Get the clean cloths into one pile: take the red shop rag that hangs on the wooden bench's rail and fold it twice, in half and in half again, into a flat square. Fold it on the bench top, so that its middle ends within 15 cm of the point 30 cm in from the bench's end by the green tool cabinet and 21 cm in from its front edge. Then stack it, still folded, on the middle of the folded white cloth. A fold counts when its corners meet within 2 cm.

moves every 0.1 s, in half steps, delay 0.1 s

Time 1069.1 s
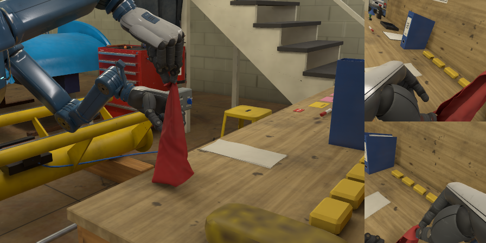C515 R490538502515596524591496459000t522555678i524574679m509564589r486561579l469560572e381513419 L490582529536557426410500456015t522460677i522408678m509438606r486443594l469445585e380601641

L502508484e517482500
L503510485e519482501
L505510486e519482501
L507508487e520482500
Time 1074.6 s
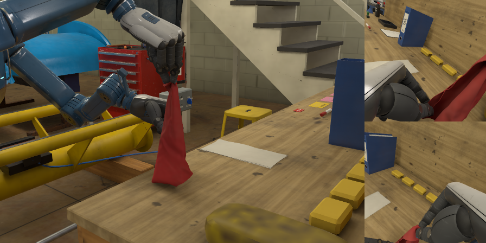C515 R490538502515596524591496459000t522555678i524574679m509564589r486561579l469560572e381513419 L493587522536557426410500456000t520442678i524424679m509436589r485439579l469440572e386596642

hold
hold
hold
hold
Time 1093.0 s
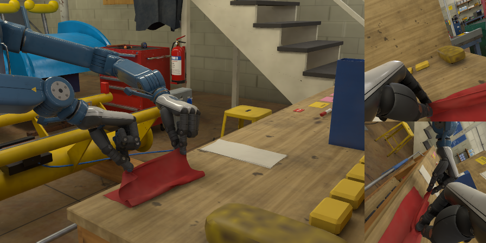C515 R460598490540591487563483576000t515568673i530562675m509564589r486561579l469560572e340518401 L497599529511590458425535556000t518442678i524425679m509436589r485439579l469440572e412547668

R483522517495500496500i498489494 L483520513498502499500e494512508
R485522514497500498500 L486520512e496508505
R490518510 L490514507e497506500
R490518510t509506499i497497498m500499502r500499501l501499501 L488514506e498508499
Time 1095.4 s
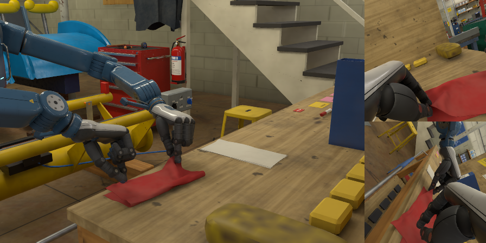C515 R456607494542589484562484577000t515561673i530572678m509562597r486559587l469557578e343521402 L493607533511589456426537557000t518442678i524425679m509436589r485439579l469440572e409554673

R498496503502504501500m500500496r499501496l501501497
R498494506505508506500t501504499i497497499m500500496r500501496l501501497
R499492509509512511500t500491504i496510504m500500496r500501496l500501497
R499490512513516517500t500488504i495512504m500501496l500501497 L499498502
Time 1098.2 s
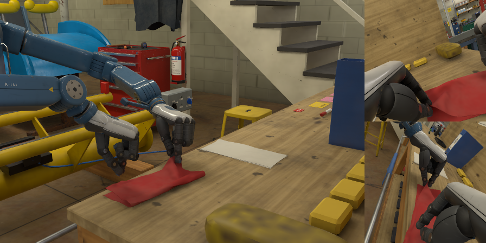C515 R454604501505600502589494545000t515561673i531568677m509563596r486559586l469557578e351523404 L493607533511589456426537557000t518442678i524425679m509436589r485439579l469440572e409554672

Rt500462507i501545507m498507545r500495530l504493514
Rt499447506i504572502m497543573r497527574l502502551
Rt503441501i503563498m498577564r495569581l495544573
Rt504459496i501536494m499570533r496593551l483591552
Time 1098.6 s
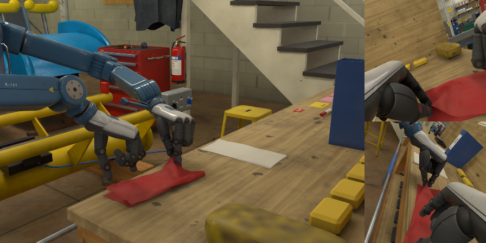C515 R454604501505600502589494545062t515520680i533622683m506583660r484564643l477553614e351523404 L493607533511589456426537557000t518442678i524425679m509436589r485439579l469440572e409554672

Rt505477497i499518495m500538507r499568513l489585516
Ri498508497m500519499l500548491
Rt501494499m500512500r501509498l502512494
Rt501495499i499501500l500508496
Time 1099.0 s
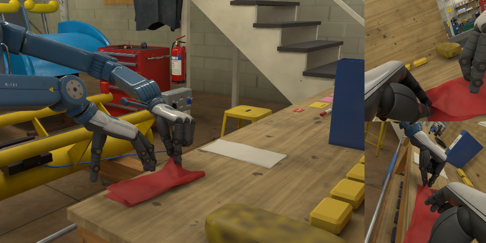C515 R454604501505600502589494545136t520488676i532648677m506643678r482648673l461639650e351523404 L493607533511589456426537557000t518442678i524425679m509436589r485439579l469440572e409554672

Ri499500500l499507496
Rt501506501i499492502m500496500r500497500l500494503
Rt500511502i499488502m500492500r500494500l500490505
Rt500514501i499487501m500489500r500491500l500490505
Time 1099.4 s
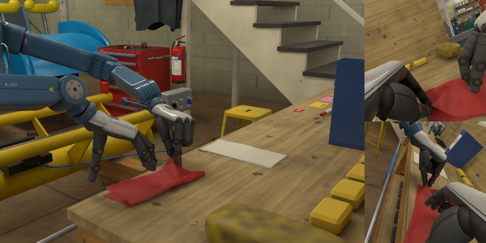C515 R454604501505600502589494545136t521486675i531644678m506647678r482648673l461640650e351523404 L493607533511589456426537557000t518442678i524425679m509436589r485439579l469440572e409554672

Rt501511501i499489500m500489500r500490500l500492503
Ri499490499m500489500r500489500l500491503
Ri500490500m500489500r500489500l500492502
Rt500500498i500490500m500489500r500489500l500491501
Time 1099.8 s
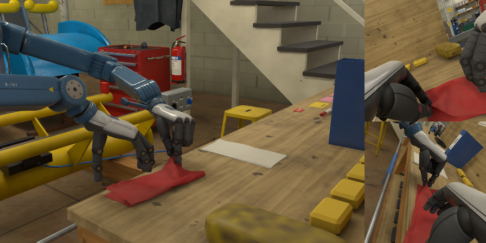C515 R454604501505600502589494545108t522501678i530628678m506632678r483635673l461628654e351523404 L493607533511589456426537557000t518442678i524425679m509436589r485439579l469440572e409554672

Rt499504499i500490500m500489500r500489500l500490500
Rt500508500i500489500m500489500r500489500l500490500
Rt500510500i500489500m500489500r500489500l500490500
Rt500511500i500489500m500489500r500490500l500495500
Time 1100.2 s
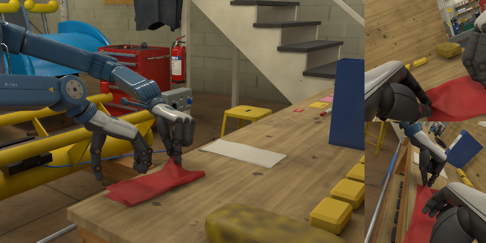C515 R454604501505600502589494545089t521506677i530615678m506618678r483621672l461615655e351523404 L493607533511589456426537557000t518442678i524425679m509436589r485439579l469440572e409554672

Rt500511500i500495500m500489500r500490500l500495500
Rt500511500i500495500m500495500r500495500l500498500
Rt500511500m500496500r500495500
Rt500500499i500499500m500499500r500495500
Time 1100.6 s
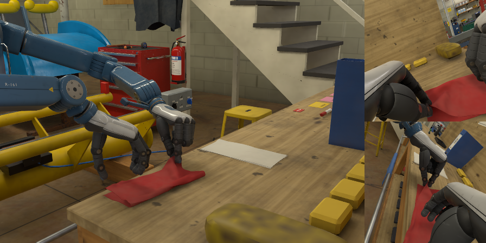C515 R454604501505600502589494545066t521520677i530606678m506607678r483610673l461609655e351523404 L493607533511589456426537557000t518442678i524425679m509436589r485439579l469440572e409554672

Rt500505499i500496499m500497499
Rt500502500i500499500m500499500r500499500
Rt500505500r499500500
hold
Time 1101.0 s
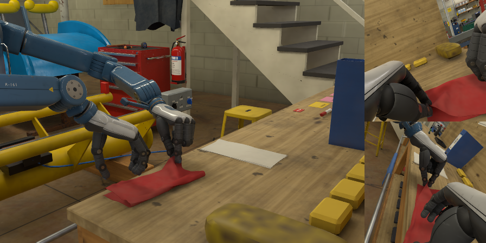C515 R454604501505600502589494545059t522525676i530604678m506605678r483606673l461609655e351523404 L493607533511589456426537557000t518442678i524425679m509436589r485439579l469440572e409554672

Rt500509499i500496499m500498499r500499500
Rt500502500i500501500m499500500
hold
Rm500501501
hold
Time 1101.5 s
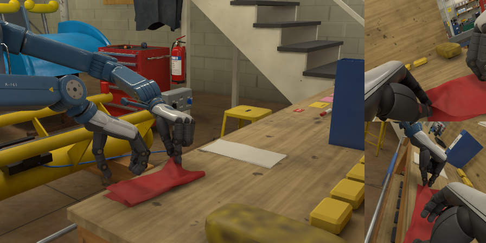C515 R454604501505600502589494545054t522529676i530604678m505605678r482606673l461609655e351523404 L493607533511589456426537557000t518442678i524425679m509436589r485439579l469440572e409554672

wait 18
R499498502
R499500502
R498502503
R498504503
hold
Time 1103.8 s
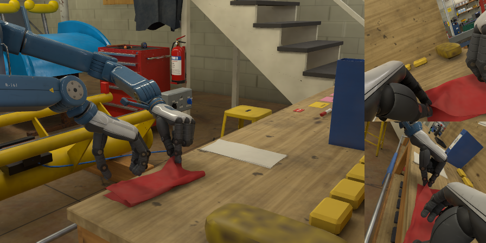C515 R454605501505600502589495545056t521528676i530605678m506605678r482606673l461609655e351523404 L493607533511589456426537557000t518442678i524425679m509436589r485439579l469440572e409554672

R497502500
R497502500
R497502500
R498502503
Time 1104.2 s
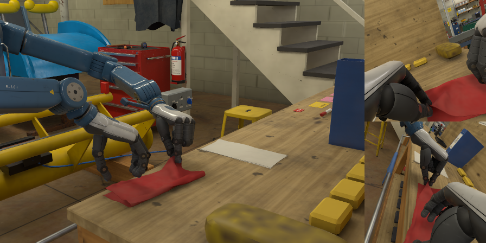C515 R454606501505600502589495545056t521528676i530605678m506605678r482606673l461609655e351524404 L493607533511589456426537557000t518442678i524425679m509436589r485439579l469440572e409554672

R498502503
R498502503
R499502502
R499504502
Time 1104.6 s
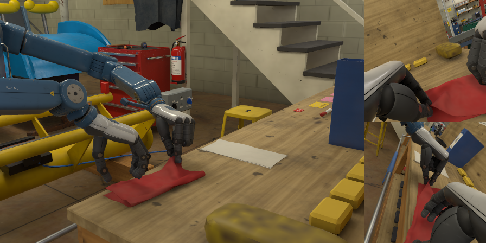C515 R454607501505600502589494545056t521528676i530605678m506605678r482606673l461609655e351524405 L493607533511589456426537557000t518442678i524425679m509436589r485439579l469440572e409554672

hold
R496502502
R496502502
R498502503
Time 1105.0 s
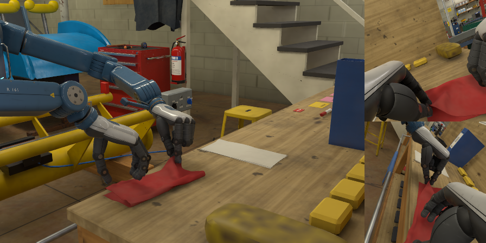C515 R454608501505600502589494545056t521528676i530605678m506605678r482606673l461609655e351524405 L493607533511589456426537557000t518442678i524425679m509436589r485439579l469440572e409554672

R499500502
hold
hold
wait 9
R499506504
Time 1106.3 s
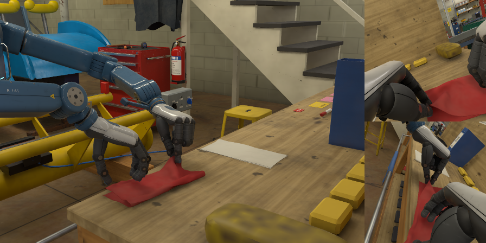C515 R454609501505600502589494545056t521528676i530605678m506605678r482606673l461609655e351525405 L493607533511589456426537557000t518442678i524425679m509436589r485439579l469440572e409554672

R502512504
R500514503
R499512502
R496508502
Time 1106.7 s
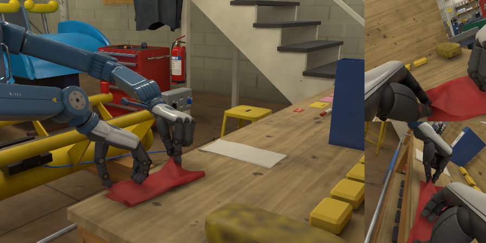C515 R454612501505600502589495545056t521528676i530605678m506605678r482606673l461609655e352526405 L493607533511589456426537557000t518442678i524425679m509436589r485439579l469440572e409554672

R497506500e509500504
R497506500e509500504
R499508502e508504503
Rt500499501e506504502 L497500500
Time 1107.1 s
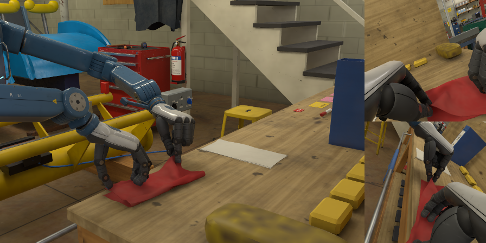C515 R454612501505600502589495545056t521528676i530605678m506605678r482606673l461609655e353525405 L493607533511589456426537557000t518442678i524425679m509436589r485439579l469440572e409553672

hold
hold
hold
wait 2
R499508502t500503500i500497500m500496500r500497500l500497500
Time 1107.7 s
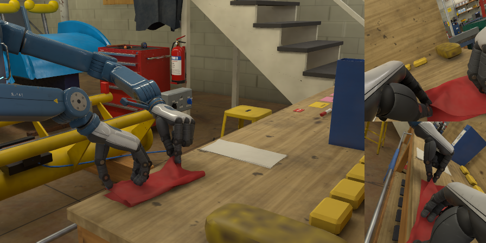C515 R454612501504600502589496545056t521528677i530605678m506605678r482606673l461609655e354525405 L493607533511589456426537557000t518442678i524425679m509436589r485439579l469440572e409554672

R500508503t500505500i500495500m500494500r500495500l500495500
R503508502i500495500r500495500l500495500
R505508504i500495500m500494500r500495500l500495500
R506508505t500501500i500495500m500494500r500495500l500495500
